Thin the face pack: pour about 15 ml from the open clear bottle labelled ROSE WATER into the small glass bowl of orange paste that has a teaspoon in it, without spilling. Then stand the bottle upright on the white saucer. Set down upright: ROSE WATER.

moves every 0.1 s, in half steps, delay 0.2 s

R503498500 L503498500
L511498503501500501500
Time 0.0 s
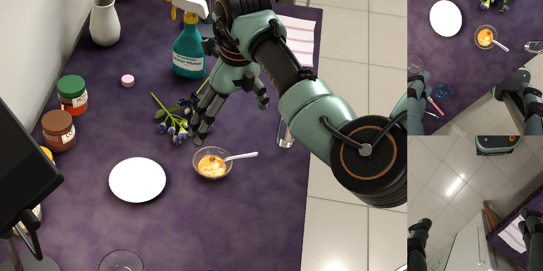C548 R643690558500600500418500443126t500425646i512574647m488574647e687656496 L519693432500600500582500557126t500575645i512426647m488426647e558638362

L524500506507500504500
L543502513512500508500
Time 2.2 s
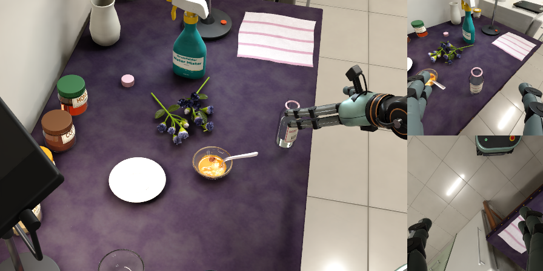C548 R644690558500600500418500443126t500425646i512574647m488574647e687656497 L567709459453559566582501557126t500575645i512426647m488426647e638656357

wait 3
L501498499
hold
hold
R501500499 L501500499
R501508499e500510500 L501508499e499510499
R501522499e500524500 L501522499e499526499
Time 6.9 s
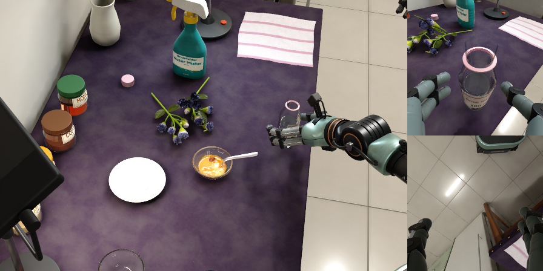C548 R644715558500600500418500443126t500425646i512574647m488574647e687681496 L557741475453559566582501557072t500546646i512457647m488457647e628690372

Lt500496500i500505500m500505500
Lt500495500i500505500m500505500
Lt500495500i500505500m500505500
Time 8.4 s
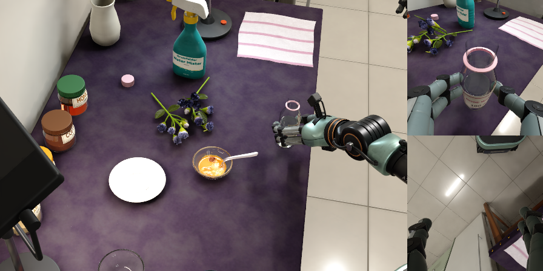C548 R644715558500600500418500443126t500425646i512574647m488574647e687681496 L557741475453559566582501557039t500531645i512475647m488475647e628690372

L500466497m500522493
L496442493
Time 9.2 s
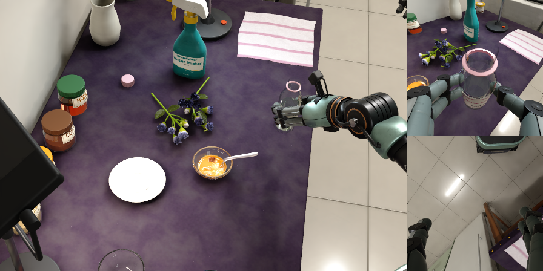C548 R644715558500600500418500443126t500425646i512574647m488574647e687681496 L551719469452560564581502559037t500530645i512476646m488475647e618688362

L459468459462492511500
L459482461461492509500
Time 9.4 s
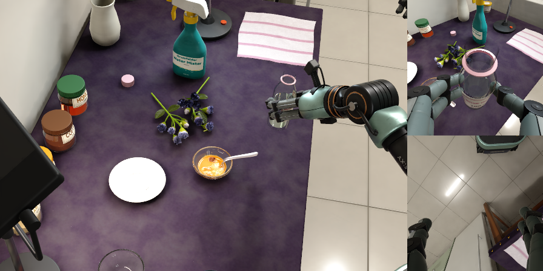C548 R643715558500600500418500443126t500425646i512574647m488574647e687681496 L547713464448565555579511561037t500530645i512476646m488475647e612688362

L459490461462492508500
L458498460462492508500
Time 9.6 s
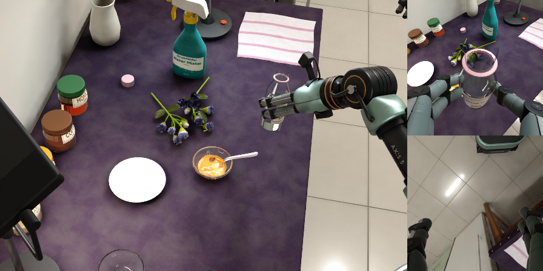C548 R644715558500600500418500443126t500425646i512574647m488574647e687681496 L542711460445570544576522560037t500530645i512476646m488475647e607688365

L458506457462492508500
L458514457461492507500
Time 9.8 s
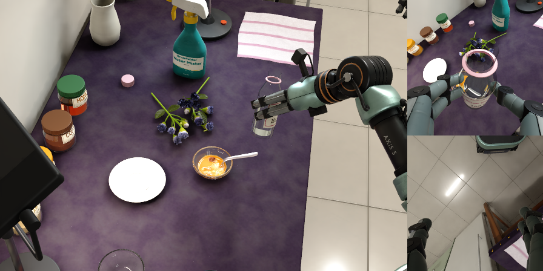C548 R644715558500600500418500443126t500425646i512574647m488574647e687681496 L538710456442574533574532559037t500530645i512476646m488475647e604689367

L459520459461494507500
L459530461461494507500
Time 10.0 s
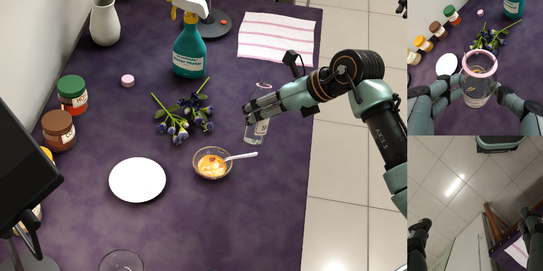C548 R643715558500600500418500443126t500425646i512574647m488574647e687681496 L533711451439576521572542556037t500530645i512476646m488475647e601689370

L461538463461492507500
L464546463462492505500
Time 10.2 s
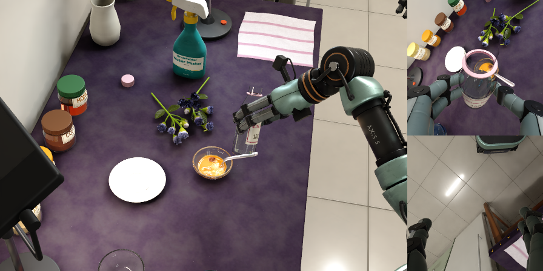C548 R644715558500600500418500443126t500425646i512574647m488574647e687681496 L528714446437577509570551550037t500530645i512476646m488475647e600690373

L467552465462492505500
L470558468462494505500
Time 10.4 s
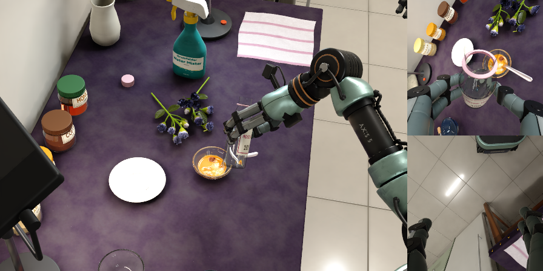C548 R644715558500600500418500443126t500425646i512574647m488574647e687681496 L524719442435576496567559545037t500530645i512476646m488475647e600691377

L471564472463494504500
L477564478466494504500
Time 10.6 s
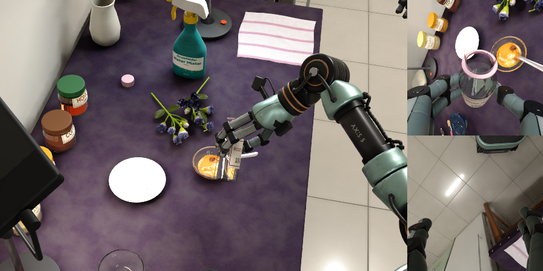C548 R644715558500600500418500443126t500425646i512574647m488574647e687681496 L520725439435574484565566538037t500530645i512476646m488475647e600692381

L483558483473494502500
L488544489480496500500
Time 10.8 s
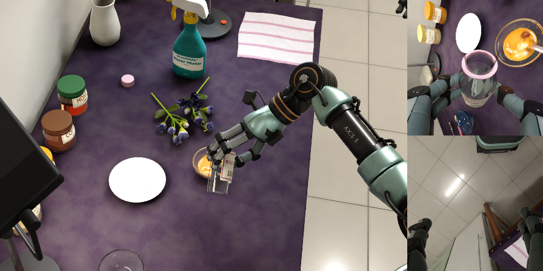C548 R644715558500600500418500443126t500425646i512574647m488574647e687681496 L517732436434570473564571530037t500530645i512476646m488475647e600692386

L493530493487498502500
L498514496493500502500
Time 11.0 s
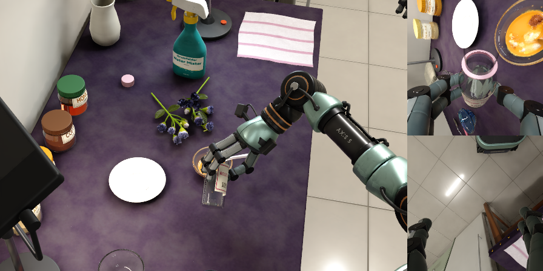C548 R644715558500600500418500443126t500425646i512574647m488574647e687681496 L515738434435567465563574524037t500530645i512476646m488475647e599693390

L503502497
hold
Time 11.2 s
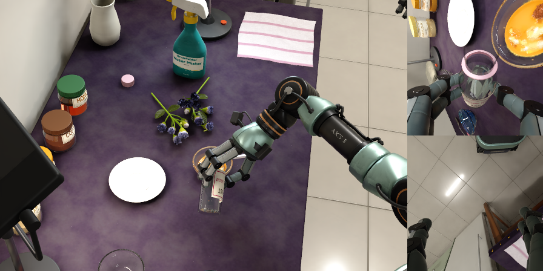C548 R643715558500600500418500443126t500425646i512574647m488574647e687682496 L514741433434565462562575522037t500530645i512476646m488475647e599693391

hold
hold
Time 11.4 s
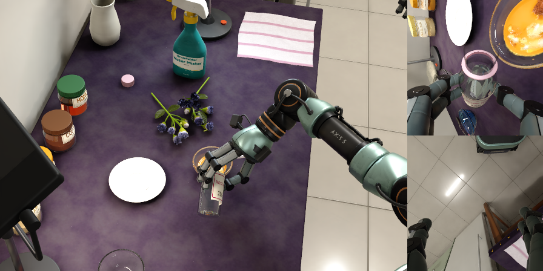C548 R644715558500600500418500443126t500425646i512574647m488574647e687682496 L514741433434565462562575521037t500530645i512476646m488475647e600693391

hold
hold
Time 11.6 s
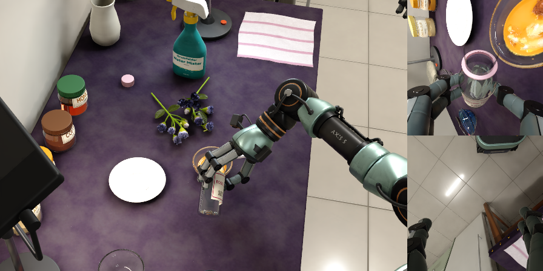C548 R644715558500600500418500443126t500425646i512574647m488574647e687682496 L515741433434565462562575521037t500530645i512476646m488475647e600693391

hold
hold
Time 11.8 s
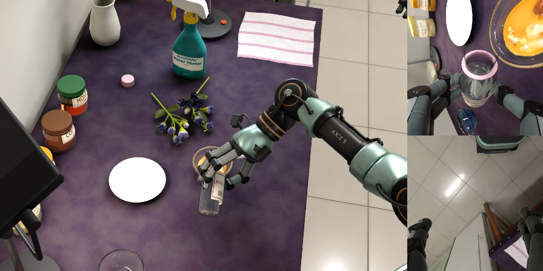C548 R644715558500600500418500443126t500425646i512574647m488574647e687681496 L515741433434565462562575521037t500530645i512476646m488475647e600693391

hold
hold
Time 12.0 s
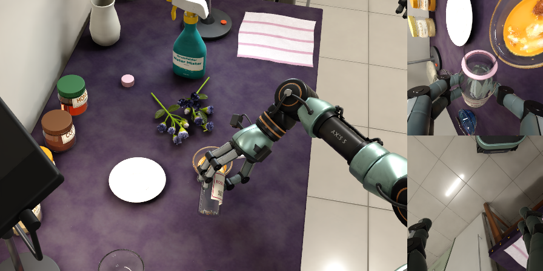C548 R644715558500600500418500443126t500425646i512574647m488574647e687681496 L515741433434565462562575521037t500530645i512476646m488475647e600693391

hold
L503498500496498499500
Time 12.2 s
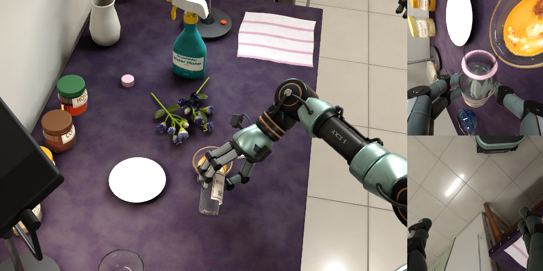C548 R644715558500600500418500443126t500425646i512574647m488574647e687681496 L515741433434565462562575521037t500530645i512476646m488475647e600693391

L501500501492496500500
L500502503489496500500
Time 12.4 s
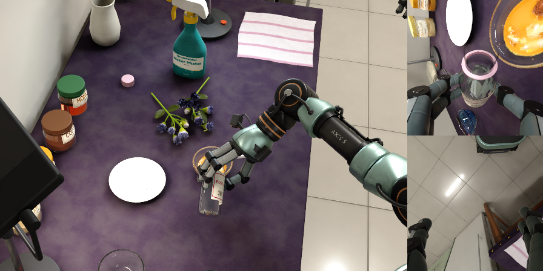C548 R644715558500600500418500443126t500425646i512574647m488574647e687681496 L515741433434565461562575521037t500530645i512476646m488475647e599693392

L499504501489496500500
L499502501490496499500
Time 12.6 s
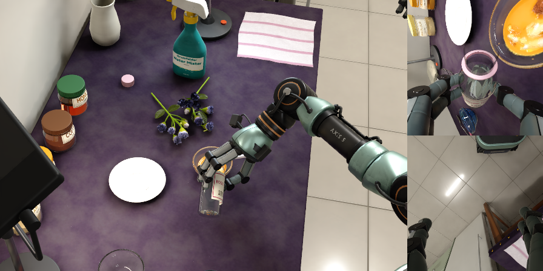C548 R644715558500600500418500443126t500425646i512574647m488574647e687681496 L514742433435563458562576519037t500530645i512476646m488475647e599693395

L501502501489496500500
L501502501487496499500
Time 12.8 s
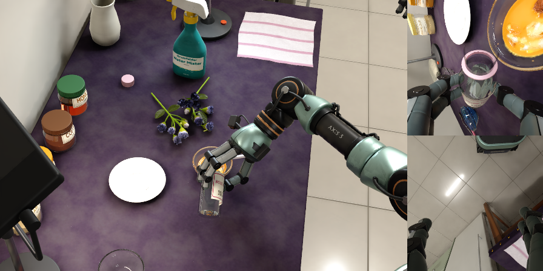C548 R644715558500600500418500443126t500425646i512574647m488574647e687681496 L514742434436562454562577517037t500530645i512476646m488475647e598692397

L501502501487496499500
L500500503489496500500
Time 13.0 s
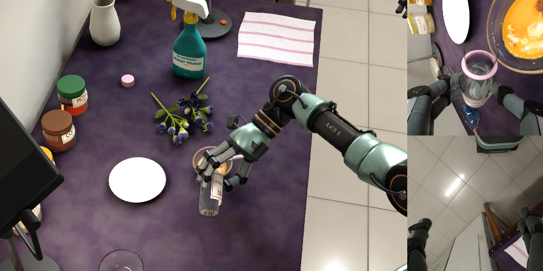C548 R643715558500600500418500443126t500425646i512574647m488574647e687682496 L514743434437560451562577514037t500530645i512476646m488475647e598692400

L501498501490498502500
L503494500492500500500
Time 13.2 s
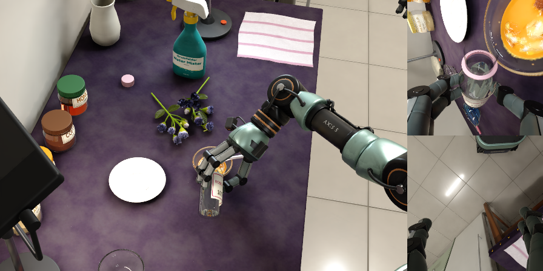C548 R644715558500600500418500443126t500425646i512574647m488574647e687682496 L514743434438558447562578512037t500530645i512476646m488475647e597692403

L503494497492500500500
L501496499493500499500
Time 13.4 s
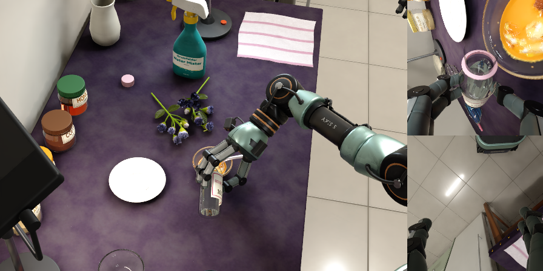C548 R643715558500600500418500443126t500425646i512574647m488574647e687682496 L514743434438556445562578509037t500530645i512476646m488475647e597691404

L503496500494500500500
L501496501496500502500
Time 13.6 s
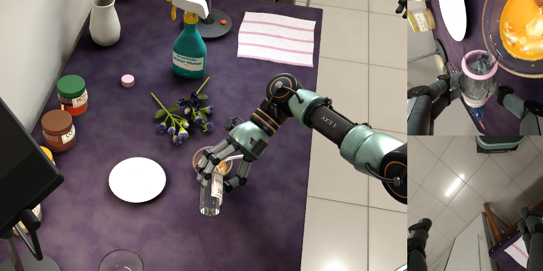C548 R644715558500600500418500443126t500425646i512574647m488574647e687682496 L514743434438554443562578507037t500530645i512476646m488475647e597691405

hold
hold
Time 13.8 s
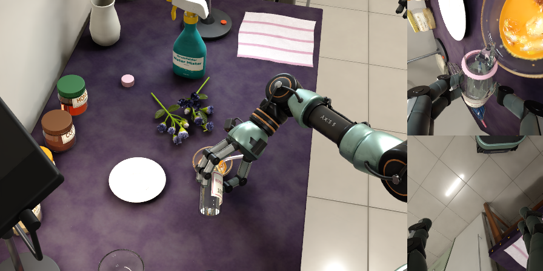C548 R644715558500600500418500443126t500425646i512574647m488574647e687682496 L514743434438553442562578506037t500530645i512476646m488475647e597691406

hold
hold
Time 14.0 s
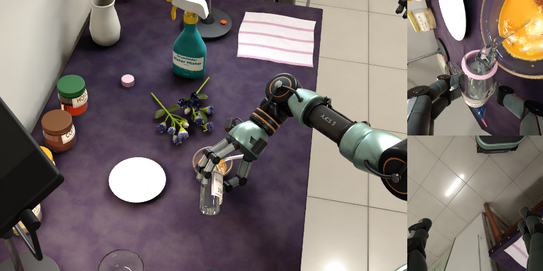C548 R644715558500600500418500443126t500425646i512574647m488574647e687682496 L514743434438552442562579505037t500530645i512476646m488475647e597691406

hold
hold
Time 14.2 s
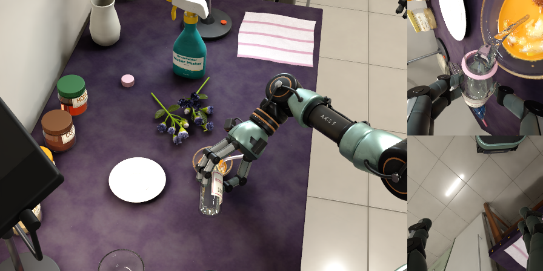C548 R644715558500600500418500443126t500425646i512574647m488574647e687682496 L514743434438552442562579505037t500530645i512476646m488475647e597691406

hold
hold
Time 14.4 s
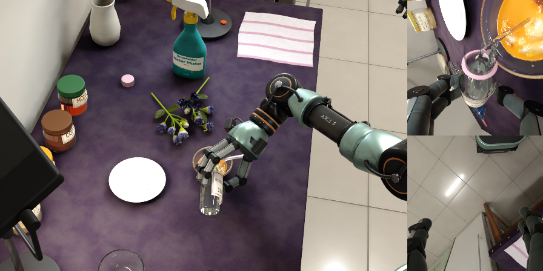C548 R644715558500600500418500443126t500425646i512574647m488574647e687682496 L514743434438552442562579505037t500530645i512476646m488475647e597691406

hold
hold
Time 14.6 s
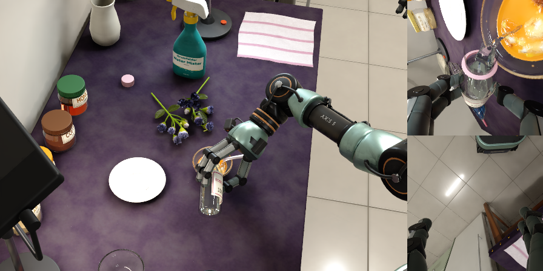C548 R644715558500600500418500443126t500425646i512574647m488574647e687682496 L514743434438552442562579505037t500530645i512476646m488475647e597691406

hold
hold
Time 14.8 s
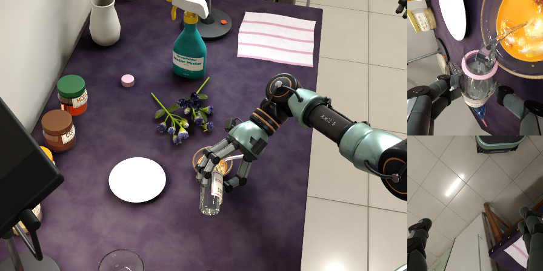C548 R644715558500600500418500443126t500425646i512574647m488574647e687682496 L514743434438552442562579505037t500530645i512476646m488475647e597691406

hold
hold
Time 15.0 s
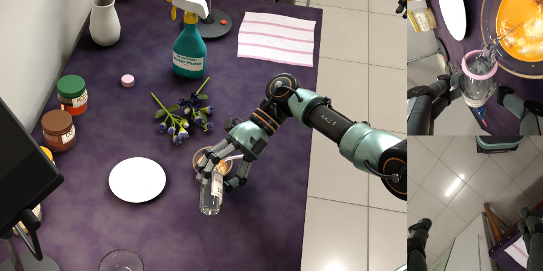C548 R644715558500600500418500443126t500425646i512574647m488574647e687682496 L514743434438552442562579505037t500530645i512476646m488475647e597691406

hold
hold
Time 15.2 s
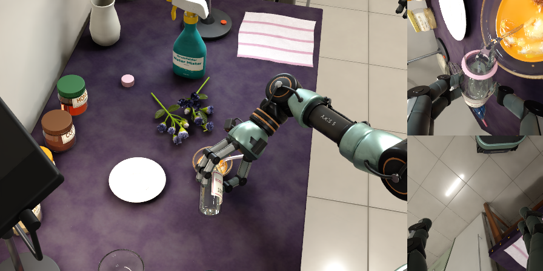C548 R644715558500600500418500443126t500425646i512574647m488574647e687682496 L514743434438552442562579505037t500530645i512476646m488475647e597691406

hold
hold
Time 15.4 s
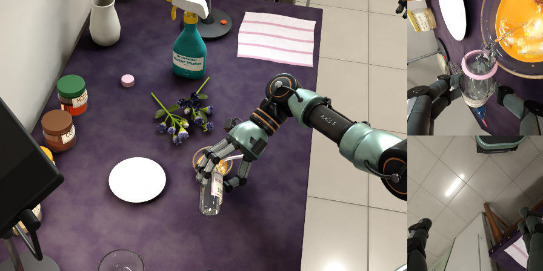C548 R644715558500600500418500443126t500425646i512574647m488574647e687682496 L514743434438552442562579505037t500530645i512476646m488475647e597691406

hold
hold
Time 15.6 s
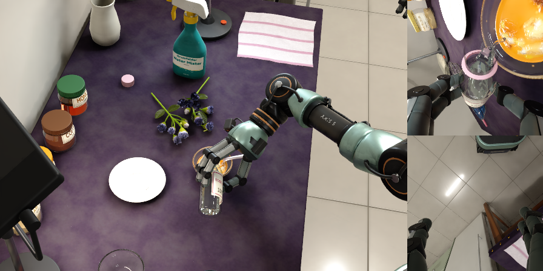C548 R644715558500600500418500443126t500425646i512574647m488574647e687682496 L514743434438552442562579505037t500530645i512476646m488475647e597691406

hold
hold
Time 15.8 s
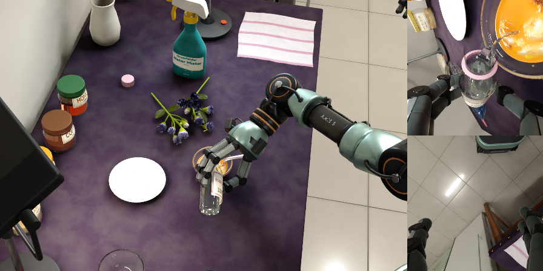C548 R644715558500600500418500443126t500425646i512574647m488574647e687682496 L514743434438552442562579505037t500530645i512476646m488475647e597691406

hold
hold
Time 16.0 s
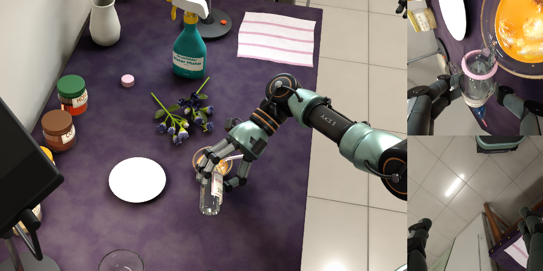C548 R644715558500600500418500443126t500425646i512574647m488574647e687682496 L514743434438552442562579505037t500530645i512476646m488475647e597691406

hold
hold
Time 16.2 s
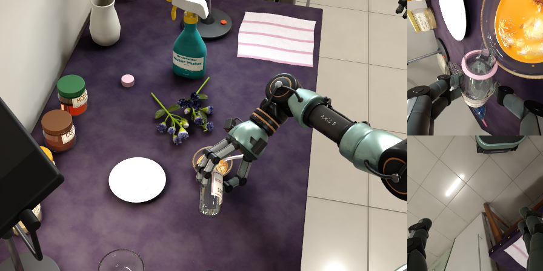C548 R644715558500600500418500443126t500425646i512574647m488574647e687682496 L514743434438552442562579505037t500530645i512476646m488475647e597691406

hold
L503498497504500498500
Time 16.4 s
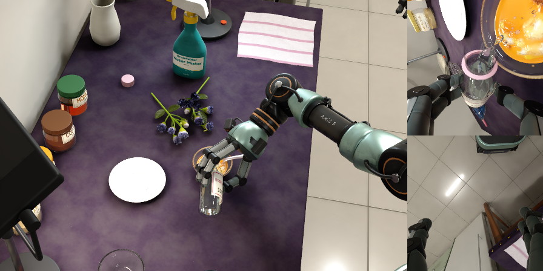C548 R644715558500600500418500443126t500425646i512574647m488574647e687682496 L514743434438552442562579505037t500530645i512476646m488475647e597691406

L503498497510500498500
L501496496520500500500
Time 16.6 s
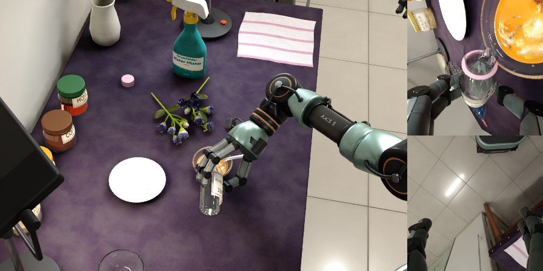C548 R644715558500600500418500443126t500425646i512574647m488574647e687682496 L514743434438553442562579505037t500530645i512476646m488475647e597691406

L501492499525500499500
L501486499531500499500
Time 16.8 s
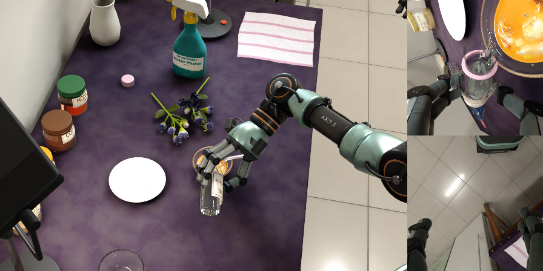C548 R644715558500600500418500443126t500425646i512574647m488574647e687682496 L514743434438556445562578509037t500530645i512476646m488475647e597692403

L500476500537498499500
L497466500538494500500
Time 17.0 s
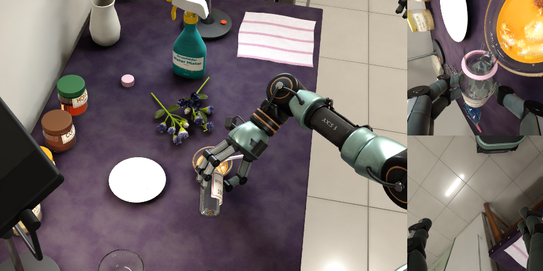C548 R644715558500600500418500443126t500425646i512574647m488574647e687682496 L514742434438561450562576517037t500530645i512476646m488475647e597692398

L494460500537490499500
L489460500535488501500
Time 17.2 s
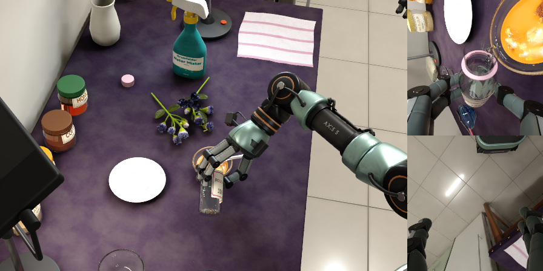C548 R644715558500600500418500443126t500425646i512574647m488574647e687682496 L514740434439568459562573528037t500530645i512476646m488475647e596692393

L483462500537486502500
L479466502537486502500
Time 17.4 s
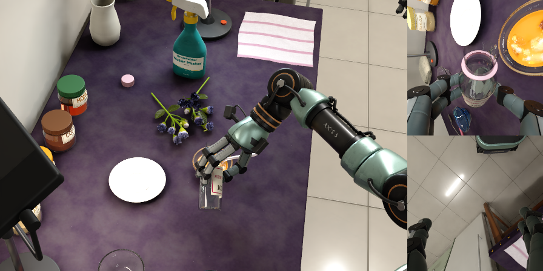C548 R644715558500600500418500443126t500425646i512574647m488574647e687681496 L513736435441573466561568540037t500530645i512476646m488475647e593691388

L475468503537486502500
L473470505537488505500
